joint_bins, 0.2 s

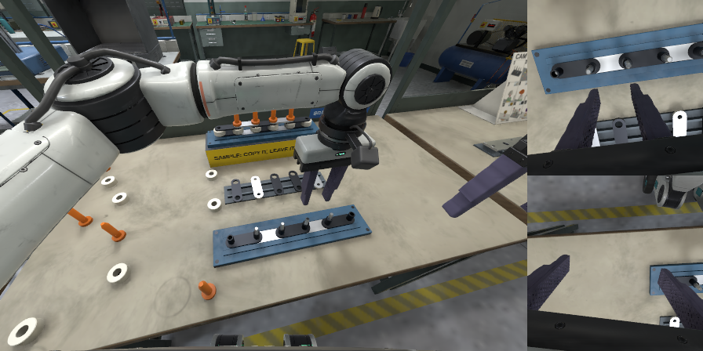R joints 110 84 -79 120 -72 115 -140, 315 -390 198, 0 0 -100, 0 100 0, 128. L joints 100 -9 -90 74 99 -91 95, 405 -125 109, 0 -1 -100, -20 98 -1, 44. Torso joints 330. Base. Camera 150 0 449, 69 0 -72, 0 -100 0

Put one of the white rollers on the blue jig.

128 128 128 128 128 128 128 255 125 150 128 141 125 127 118 88 128 128 128 128
